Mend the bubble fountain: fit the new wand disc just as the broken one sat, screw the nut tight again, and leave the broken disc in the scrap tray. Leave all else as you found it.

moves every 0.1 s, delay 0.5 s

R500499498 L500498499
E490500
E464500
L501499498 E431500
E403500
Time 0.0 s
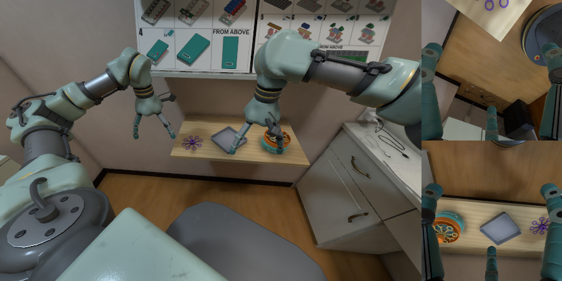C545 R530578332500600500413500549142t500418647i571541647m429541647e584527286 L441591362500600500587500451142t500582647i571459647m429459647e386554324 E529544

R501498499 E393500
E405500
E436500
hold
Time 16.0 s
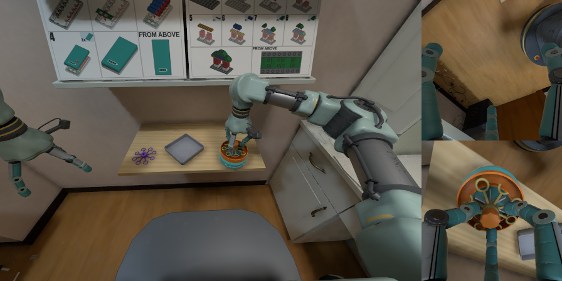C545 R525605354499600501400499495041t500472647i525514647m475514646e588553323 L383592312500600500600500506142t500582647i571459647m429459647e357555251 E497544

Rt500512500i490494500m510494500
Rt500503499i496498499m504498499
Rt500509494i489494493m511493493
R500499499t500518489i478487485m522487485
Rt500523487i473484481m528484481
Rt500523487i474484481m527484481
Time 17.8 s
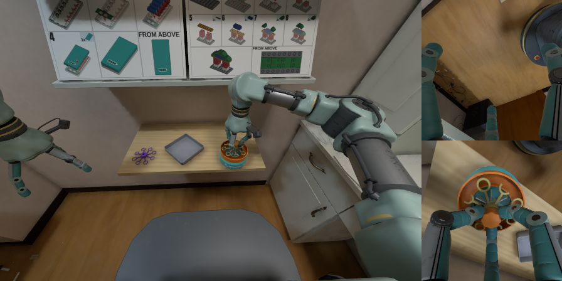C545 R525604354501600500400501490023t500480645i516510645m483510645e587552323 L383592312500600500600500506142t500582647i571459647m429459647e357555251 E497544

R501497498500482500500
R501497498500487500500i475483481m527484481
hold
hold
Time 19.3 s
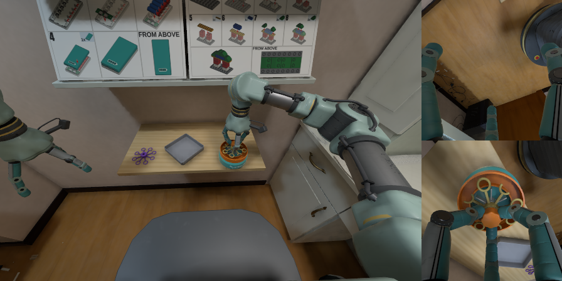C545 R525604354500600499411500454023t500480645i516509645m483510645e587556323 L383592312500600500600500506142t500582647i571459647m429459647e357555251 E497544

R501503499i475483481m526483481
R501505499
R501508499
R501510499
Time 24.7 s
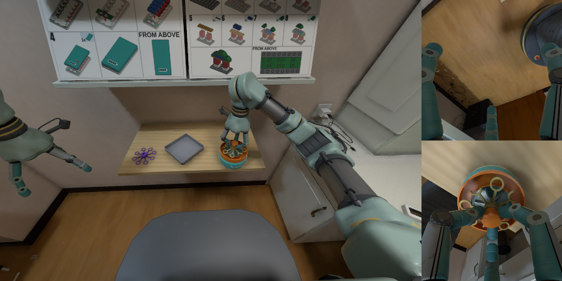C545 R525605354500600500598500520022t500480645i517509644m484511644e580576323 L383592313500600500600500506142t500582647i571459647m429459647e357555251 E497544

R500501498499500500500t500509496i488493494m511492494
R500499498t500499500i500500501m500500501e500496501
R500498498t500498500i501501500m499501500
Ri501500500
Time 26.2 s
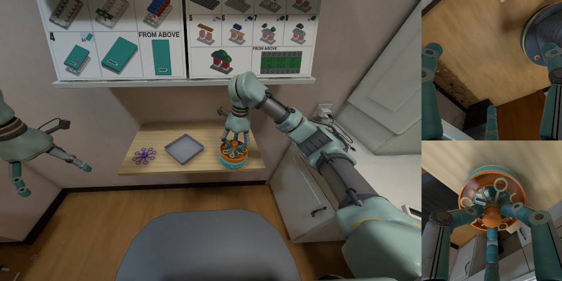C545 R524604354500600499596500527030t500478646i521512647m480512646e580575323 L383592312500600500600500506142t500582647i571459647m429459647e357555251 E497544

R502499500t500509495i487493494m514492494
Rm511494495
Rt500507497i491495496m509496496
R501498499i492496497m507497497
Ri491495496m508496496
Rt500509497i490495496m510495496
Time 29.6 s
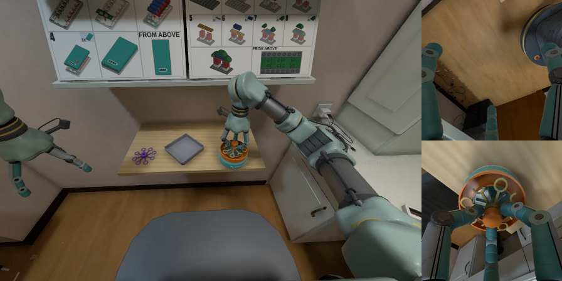C545 R524604354500600499596500527029t500478646i521511646m480511646e580575323 L383592313500600500600500506142t500582647i571459647m429459647e357555251 E497544

Rt500499500
hold
hold
hold
hold
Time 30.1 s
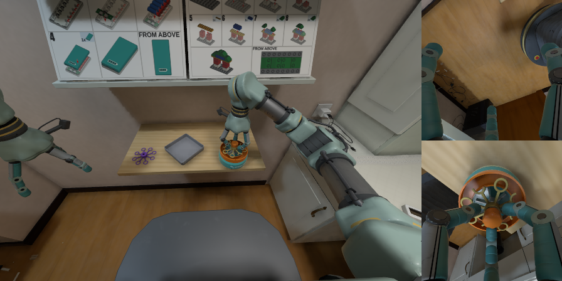C545 R524604354500600499596500527037t500473646i523513646m477513646e580575323 L383592312500600500600500506142t500582647i571459647m429459647e357555251 E497544

hold
hold
hold
hold
R501500499
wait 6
R502498498
hold
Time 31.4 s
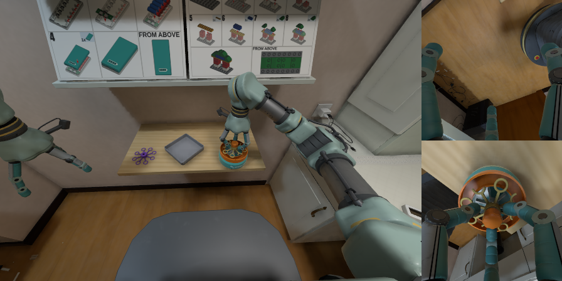C545 R524605354500600499596500527038t500473646i524514646m477513646e580575323 L383592312500600500600500506142t500582647i571459647m429459647e357555251 E497544

R501498499e501497501
hold
hold
R501498499
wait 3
R501499499500507500500
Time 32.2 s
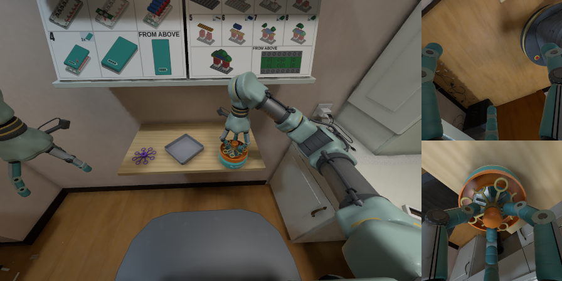C545 R524604354500600499596500527038t500473646i524514646m477513646e580574323 L383592312500600500600500506142t500582647i571459647m429459647e357555251 E497544

R501499499500519500500
R501499499500531500500
R501498499500539500500
R501498499500542500500
R501498499500544500500
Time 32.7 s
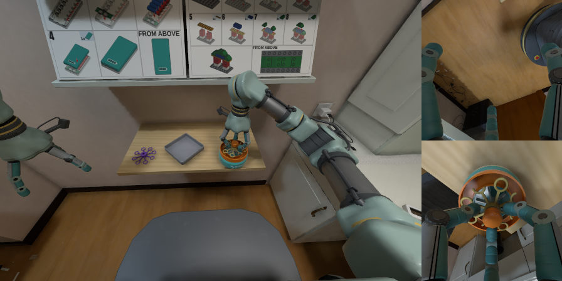C545 R524604354500600499596500527038t500473646i524514646m477513646e581573323 L383591312500600500600500506142t500582647i571459647m429459647e357555251 E497544

R501499499500544500500
R501499500501544500500
R501499499501543500500
R501498499501543500500
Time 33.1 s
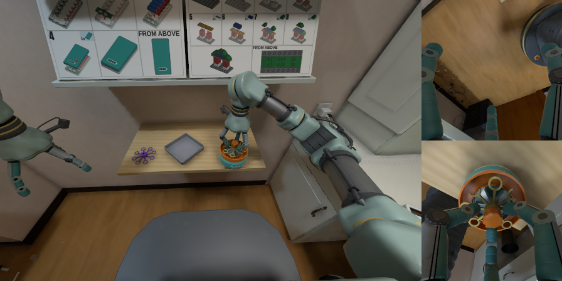C545 R524604354500600499600500502038t500473646i524514646m477513646e582571323 L383591312500600500600500506142t500582647i571459647m429459647e357555251 E497544

R501499499500543500500
R500499499500544500500
R501499499500544500500
R501498499500544500500
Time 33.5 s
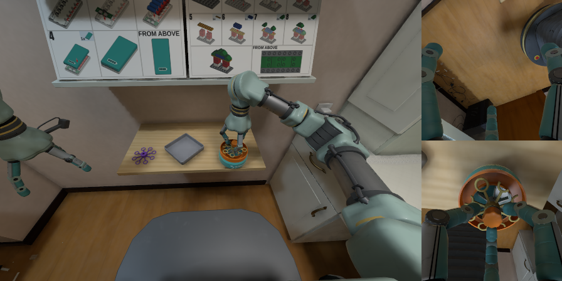C545 R524604354500600499590499457038t500473646i524514646m477513646e584566323 L383591312500600500600500506142t500582647i571459647m429459647e357555251 E497544

R501498499500544500500
R501498499500543500500
R501499499500543500500
R502499499500543500500
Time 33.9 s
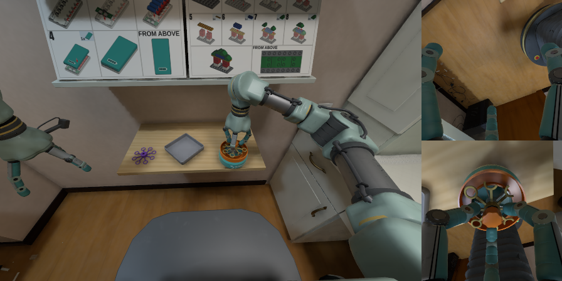C545 R524604354500600499562499421038t500473646i524514646m477513646e585562324 L383591312500600500600500506142t500582647i571459647m429459647e357555251 E497544

R502499499500544500500
R501499499500544500500
R501498499501544500500
R501499499500543500500
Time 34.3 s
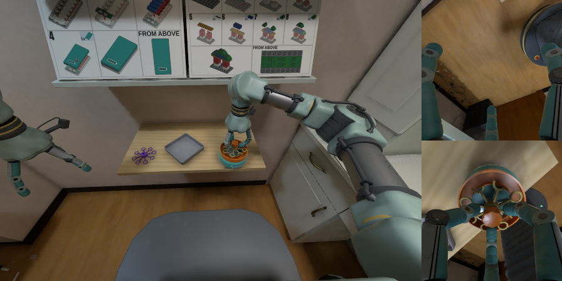C545 R524604354500600499520499402038t500473646i524514646m477513646e586556323 L383591312500600500600500506142t500582647i571459647m429459647e357555251 E497544

R501498499500543500500
R501499499500544500500
R501498499500544500500
R501499499500544500500
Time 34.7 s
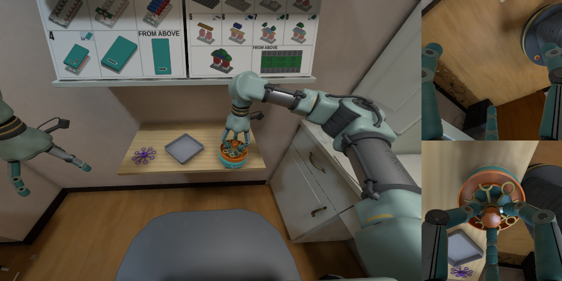C545 R524604354500600499474499404038t500473646i524514646m477513646e587551323 L383591312500600500600500506142t500582647i571459647m429459647e357555251 E497544

R501499499500543500500
R501499499500537500500
hold
hold
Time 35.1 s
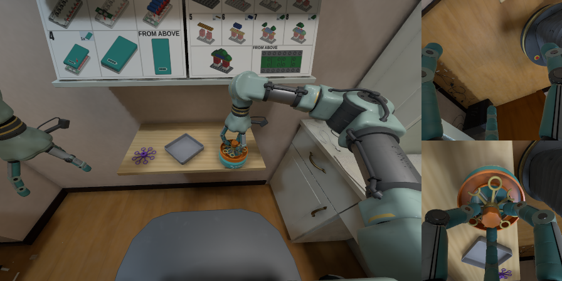C545 R524604354500600499433499425038t500473646i524514646m477513646e588547323 L383591312500600500600500506142t500582647i571459647m429459647e357555251 E497544

R500498499500505500500
hold
hold
hold
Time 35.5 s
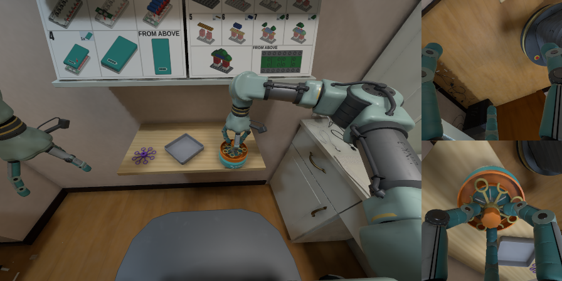C545 R524604354500600500407500463038t500473646i524514646m477513646e588542322 L383591312500600500600500506142t500582647i571459647m429459647e357555251 E497544

R501499499
hold
hold
Rt500504500i497498500m503498500
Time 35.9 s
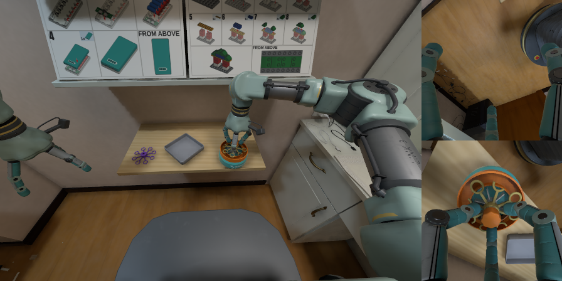C545 R524604354500600500404500473038t500473646i524514646m477513646e587541322 L383591312500600500600500506142t500582647i571459647m429459647e357555251 E497544

hold
Rt500504500i497498500
Rt500504500i496498500m503498500
Rt500504500m503498500
Rt500499500i496498500
Ri496498501m503498501
Rt500501499i501500500m500501500
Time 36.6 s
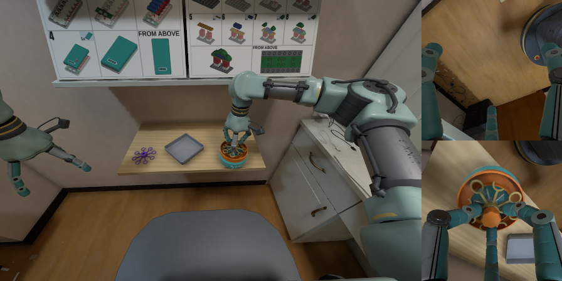C545 R524604354500600499404500473034t500475646i522513646m479512646e587541322 L383591312500600500600500506142t500582647i571459647m429459647e357555251 E497544

Rt500506498i496498498m504498498
Rt500510497i491495495m509496495
Rt500512496i488493494m512493494
hold
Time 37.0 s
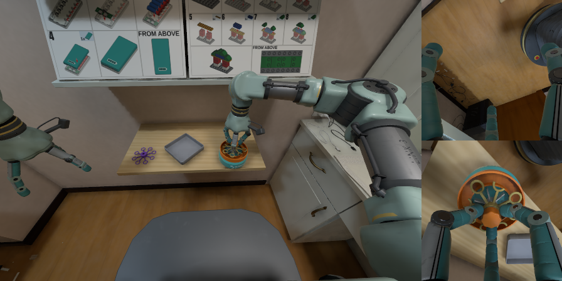C545 R524604354500600499404500473028t500477647i518511646m481511646e587541322 L383591312500600500600500506142t500582647i571459647m429459647e357555251 E497544

hold
hold
Rm510494495
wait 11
R501499499
hold
hold
R501499499500496500500
R501499499500490500500
R501499499500484500500
R501499499500480500500
R501499499500479500500
R501499499500478501500
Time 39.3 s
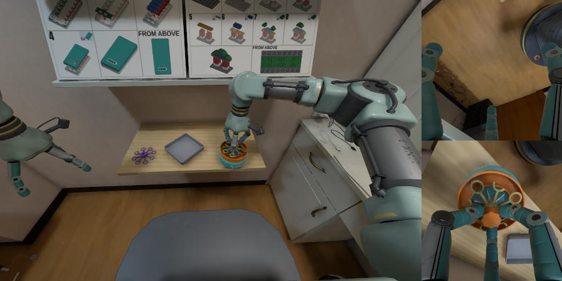C545 R524604354500600500404500473024t500479646i517510646m483510646e587541322 L383591312500600500600500506142t500582647i571459647m429459647e357555251 E497544

R501499499500478501500
R501499499500478501500
R500499499500478500500
R500498499501478500500
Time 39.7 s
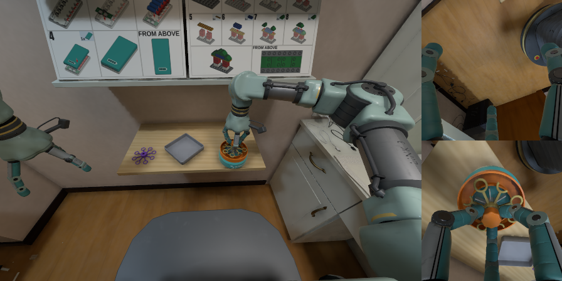C545 R524604354500600499409500458024t500479646i517510646m483510646e587542322 L383591312500600500600500506142t500582647i571459647m429459647e357555251 E497544

R500498499501478500500
R501498499500479500500
R501499499500479500500
R501499499500479500500
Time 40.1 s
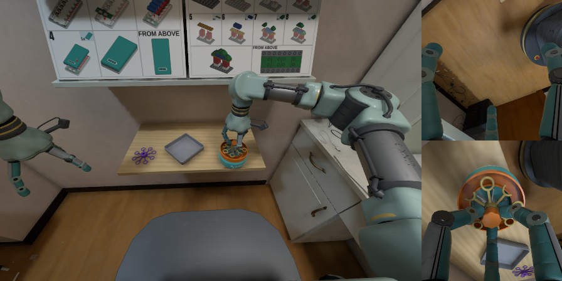C545 R524604354500600499421499438024t500479646i517510646m483510646e587544323 L383591313500600500600500506142t500582647i571459647m429459647e357555251 E497544

R500499499500478501500
R501498499500478501500
R501499499500478501500
R501498499500478500500
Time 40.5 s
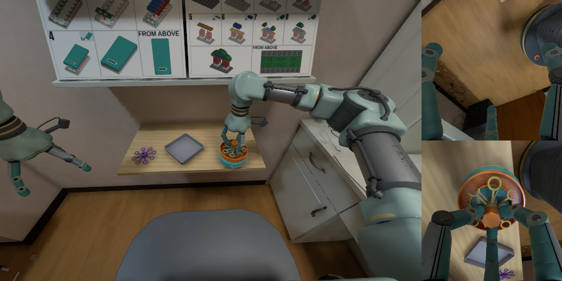C545 R524604354500600500438500422024t500479646i517510646m483510646e587546323 L383591313500600500600500506142t500582647i571459647m429459647e357555251 E497544

R501499499500482500500
R501499499500488500500
hold
hold
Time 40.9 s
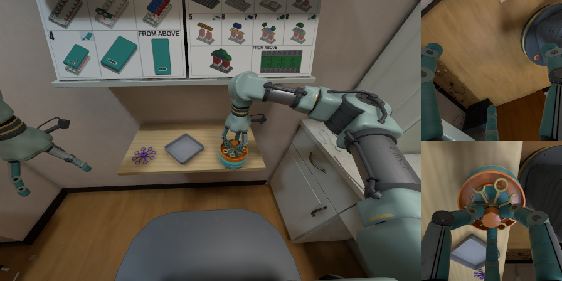C545 R524604354500600500457500410024t500479646i517510646m483510646e587549323 L383591313500600500600500506142t500582647i571459647m429459647e357555251 E497544

hold
hold
R501498499500497500500
R501498499500484500500
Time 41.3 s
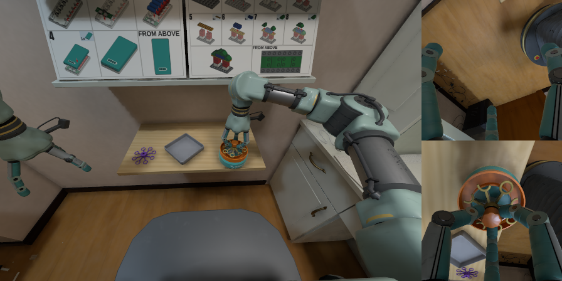C545 R524604354500600499474500403024t500479646i517510646m483510646e587550323 L383591312500600500600500506142t500582647i571459647m429459647e357555251 E497544

R501498499500469500500
R501499499500457501500
R501498499500451501500
R501499499500449501500
R501498499500448500500
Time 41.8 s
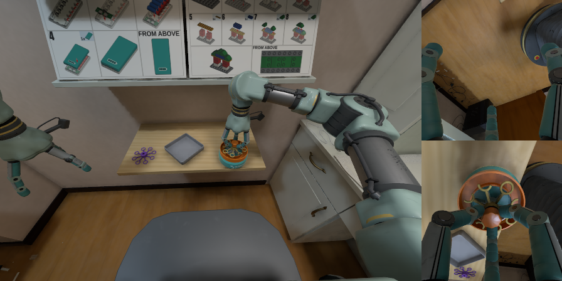C545 R524604354500600499477500403024t500479646i517510646m483511646e587551323 L383591312500600500600500506142t500582647i571459647m429459647e357555251 E497544

R501498500500448500500
R501498500500447500500
R501498500500447500500
R501499499500447501500
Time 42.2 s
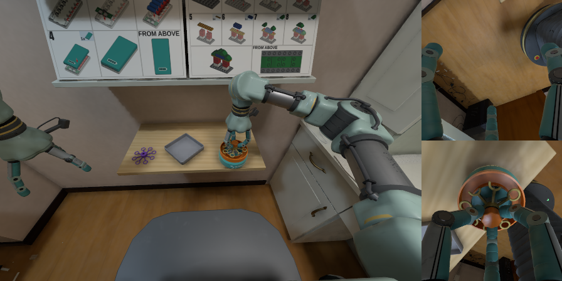C545 R524604354500600499519499402024t500479646i517511646m483511646e587554323 L383591312500600500600500506142t500582647i571459647m429459647e357555251 E497544

R501499499500448501500
R501499499500448501500
R501498499500447500500
R501498499500447500500
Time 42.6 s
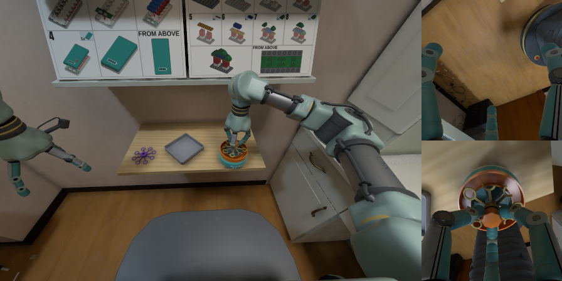C545 R524604354500600499568499427024t500479646i517511646m483511646e586559323 L383591312500600500600500506142t500582647i571459647m429459647e357555251 E497544

R501498499500450500500
R501499499500463500500
hold
hold
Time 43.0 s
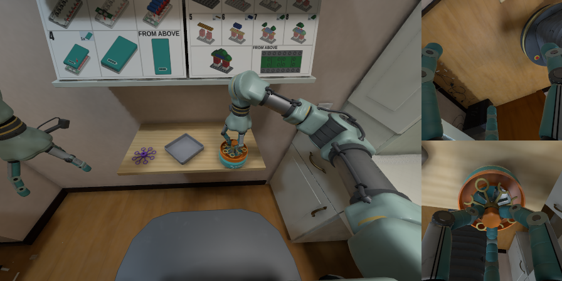C545 R525604354500600499597500474024t500479646i517511646m483511646e585564323 L383591312500600500600500506142t500582647i571459647m429459647e357555251 E497544

hold
hold
hold
hold
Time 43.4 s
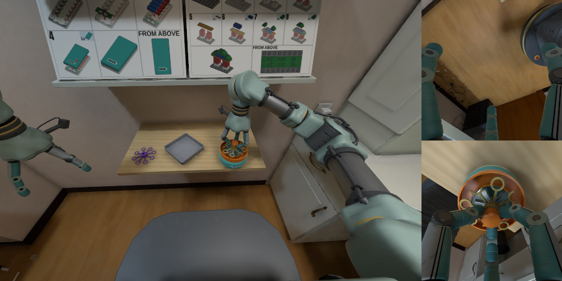C545 R525604354500600499597500522024t500479646i517511646m483511646e583568323 L383591312500600500600500506142t500582647i571459647m429459647e357555251 E497544

hold
R501498499
hold
R501497499
hold
Rt500509496i490492494m512494494
R501499499
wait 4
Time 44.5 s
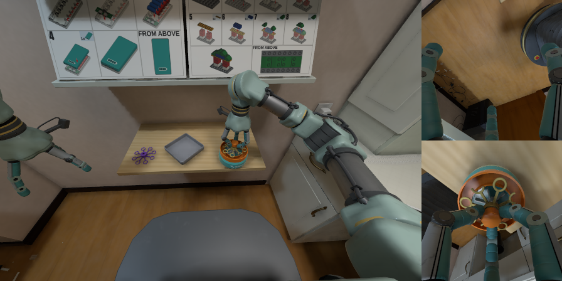C545 R525604354501600499596500527024t500479646i517511646m483511646e583568323 L383591312500600500600500506142t500582647i571459647m429459647e357555251 E497544

hold
hold
hold
hold
Ri490493495m510493495
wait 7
Rt500505498i494496497m506496497
Rt500501500i499500500m501500500
Rt500499500i501501500m499501500
Rt500497500i502501500m498501500
Rt500496500i503501500m497502500
Rt500496500i503501500m497502500
Ri503502500
Ri503501500m498501500
Rt500499500m498500500
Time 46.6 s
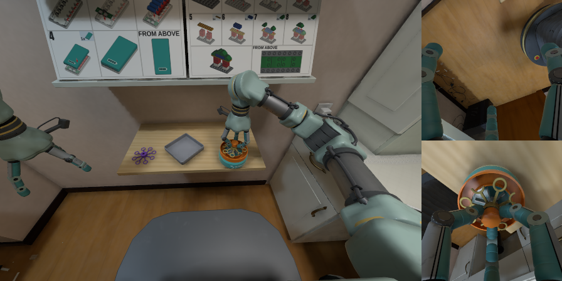C545 R525604354501600499596500527027t500478647i518511646m482511646e583568323 L383591312500600500600500506142t500582647i571459647m429459647e357555251 E497544

hold
Ri501501500
hold
hold
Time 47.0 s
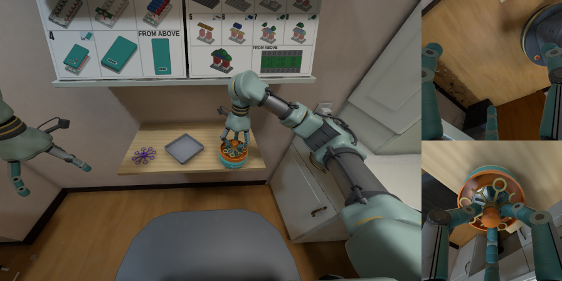C545 R525604354501600499596500527035t500474647i521513646m479513646e583568323 L383591312500600500600500506142t500582647i571459647m429459647e357555251 E497544

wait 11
R501498499500507500500
R500498499500519500500
R501498499500531500500
R501499499500539500500
R501499499500542500500
R501499499500544500500
R501498499501544500500
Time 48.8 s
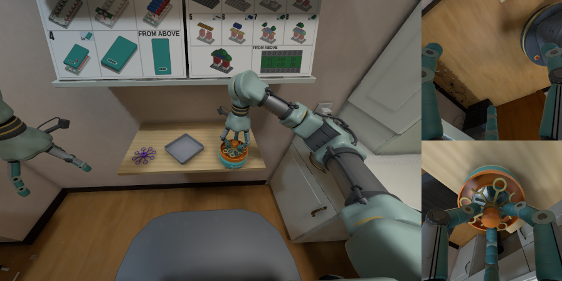C545 R525604354501600499597500526038t500473647i523514646m477513646e583568323 L383591312500600500600500506142t500582647i571459647m429459647e357555251 E497544

R501499499501544500500
R501498498501543500500
R501499499500543500500
R501498499500544500500
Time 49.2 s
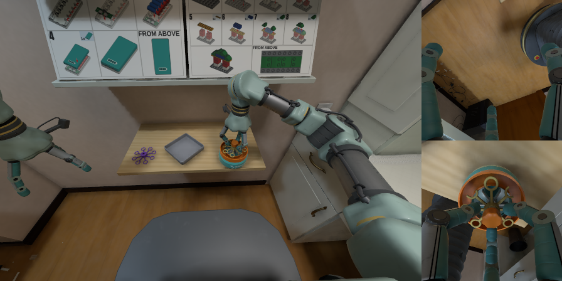C545 R524604354501600499600499491038t500473647i523514646m477513646e584565324 L383591312500600500600500506142t500582647i571459647m429459647e357555251 E497544

R501499499500544500500
R501498499500544500500
R501499499500543500500
R501499499500543500500
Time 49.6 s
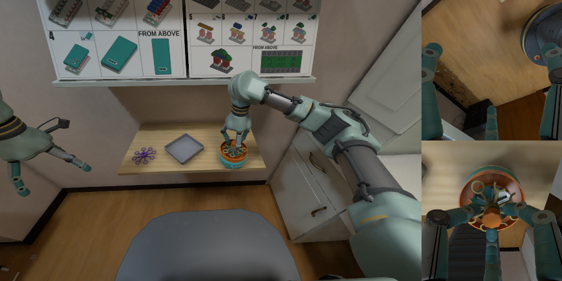C545 R524604354500600499581499442038t500473647i523514646m477513646e586559323 L383591312500600500600500506142t500582647i571459647m429459647e357555251 E497544

R501499499500543500500
R501498499500544500500
R501498499500544500500
R502498499500544500500
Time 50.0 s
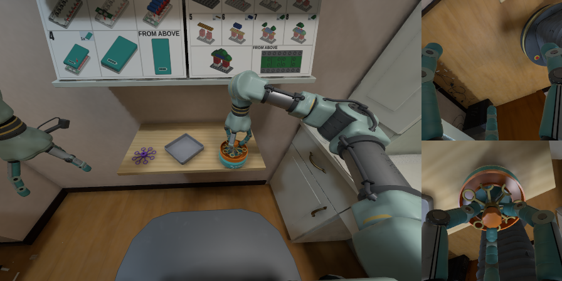C545 R524604354500600499547499412038t500473647i523514646m477513646e587554323 L383591312500600500600500506142t500582647i571459647m429459647e357555251 E497544

R502499499500544500500
R502499499500544500500
R501499499500543500500
R501499499500543500500
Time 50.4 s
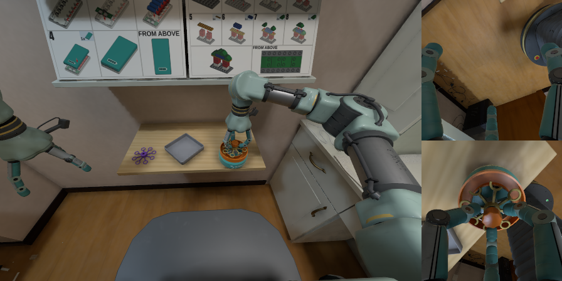C545 R524604354500600499508499400038t500473647i523514646m477513646e587550323 L383591312500600500600500506142t500582647i571459647m429459647e357555251 E497544

R500499499500543500500
R500499499500544499500
R500498499500544499500
R501498499500544500500
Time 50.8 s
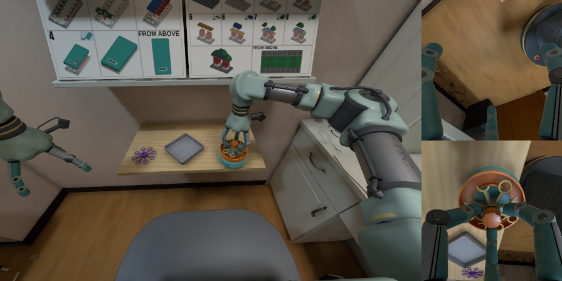C545 R525604354500600499462499407038t500473647i523514646m477513646e588545323 L383591312500600500600500506142t500582647i571459647m429459647e357555251 E497544

R501498499501537500500
hold
R501499499500512500500
R501499499
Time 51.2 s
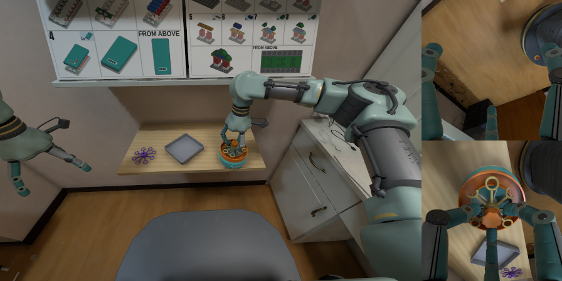C545 R525604354500600499425499434038t500473647i523514646m477513646e587541322 L383591312500600500600500506142t500582647i571459647m429459647e357555251 E497544

hold
hold
hold
hold
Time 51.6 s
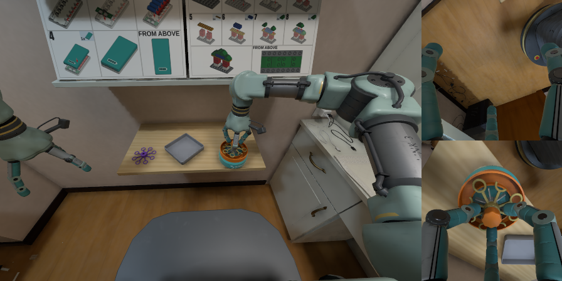C545 R525604354500600500405500469038t500473647i523514646m477513646e587537322 L383591312500600500600500506142t500582647i571459647m429459647e357555251 E497544

Rt500505500i497498500m503498500
hold
Rt500505500i497498500
Rt500505500i497498500m503498500
Rt500505500i497498500m503498500
Rt500500499i497498501m503498501
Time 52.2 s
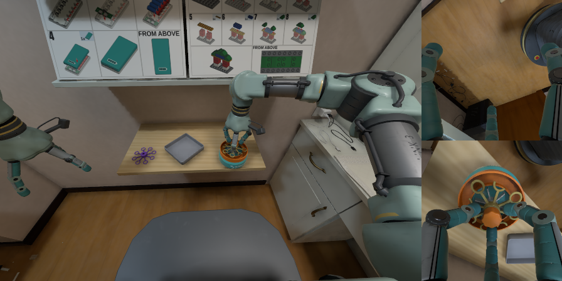C545 R525604354500600500404500473038t500473647i523514646m477513646e587536322 L383591312500600500600500506142t500582647i571459647m429459647e357555251 E497544

Rt500499499i499499500m501500500
Rt500505498i496497498m504498498
Rt500510497i492495495m509495495
Rt500513496i488493494m512493494
hold
